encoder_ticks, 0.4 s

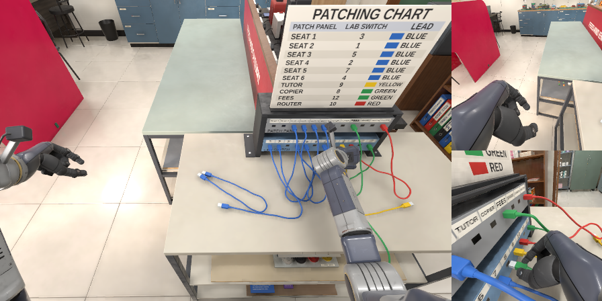R joints 30 33 -34 65 -33 -57 117, 660 -415 897, 70 -7 -71, 1 -99 10, 1, tips 18 36 125, 16 59 126, 6 45 63, -10 43 56, -22 42 51. L joints 71 33 -33 114 45 -94 31, 457 370 1063, 28 -45 -85, -85 -53 0, 15, tips 15 -26 124, 15 -68 126, 6 -43 74, -10 -40 66, -21 -39 60. Torso joints 632. Base. Head 0 47. Camera 113 0 1493, 68 0 -73, 0 -100 0
2392,2421,1666,2782,1671,1397,3384,1,18,36,125,16,59,126,6,45,63,-10,43,56,-22,42,51,2854,2426,1671,3342,2556,978,2399,15,15,-26,124,15,-68,126,6,-43,74,-10,-40,66,-21,-39,60,632,0,0,2048,2048,2583

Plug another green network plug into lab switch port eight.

2373,2451,1672,2761,1699,1358,3352,0,18,51,120,19,42,120,6,45,63,-11,43,55,-21,41,51,2854,2426,1672,3342,2556,978,2399,15,15,-25,124,15,-68,126,6,-43,75,-10,-40,66,-21,-39,60,632,0,0,2048,2046,2582
